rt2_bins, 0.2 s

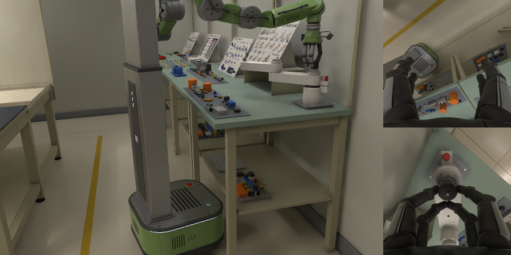R 598 -333 976, 0 -1 -100, -92 -39 0, 28, tips 19 -20 146, 18 23 146, -18 4 145, -18 -6 146. L 22 538 989, 0 0 -100, 68 73 0, 126, tips 18 74 147, 18 -74 147, -18 -74 147, -18 74 147. Base. Camera -547 -1557 1196, 38 88 -30, 91 -41 -4

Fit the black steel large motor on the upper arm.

0 128 128 126 128 128 128 228 128 128 128 128 128 128 128 128 128 128 128 128 128 128 128 128 128 128 0 128 128 128 128 128 128 128 128 128 128 128 128 128 128 128
